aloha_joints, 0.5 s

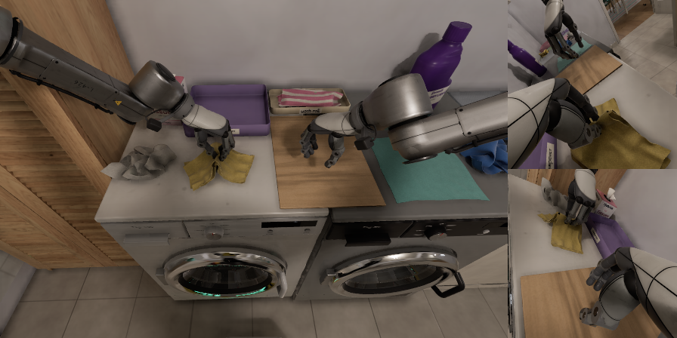R joints 102 71 -124 130 39 -24 67, 559 -162 103, 0 -1 -100, 70 71 0, 39, tips 14 23 134, 25 79 135, 6 78 136, -11 79 131. L joints 105 49 -137 97 10 28 70, 605 100 65, 0 -2 -100, 0 100 -2, 0, tips 18 -45 133, 24 -62 135, 6 -61 134, -11 -58 131. Torso joints 702. Base. Head 0 49. Camera 134 0 547, 66 0 -76, 0 -100 0
[1.837, 0.860, -2.389, 1.691, 0.167, 0.480, 1.225, 0.00, 0.018, -0.045, 0.133, 0.024, -0.062, 0.135, 0.006, -0.061, 0.134, -0.011, -0.058, 0.131, 1.781, 1.234, -2.156, 2.275, 0.674, -0.425, 1.171, 0.38, 0.014, 0.023, 0.134, 0.025, 0.079, 0.135, 0.006, 0.078, 0.136, -0.011, 0.079, 0.131, 0.702, 0.000, 0.000, 0.000, 0.000, 0.851]

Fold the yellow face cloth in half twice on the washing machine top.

[1.891, 0.915, -2.348, 1.681, -0.006, 0.550, 1.415, 0.00, 0.019, -0.060, 0.126, 0.023, -0.051, 0.131, 0.006, -0.056, 0.132, -0.011, -0.057, 0.131, 1.779, 1.233, -2.155, 2.275, 0.671, -0.426, 1.172, 0.38, 0.014, 0.023, 0.134, 0.025, 0.079, 0.135, 0.006, 0.078, 0.136, -0.011, 0.079, 0.131, 0.702, 0.000, 0.000, 0.000, 0.001, 0.852]
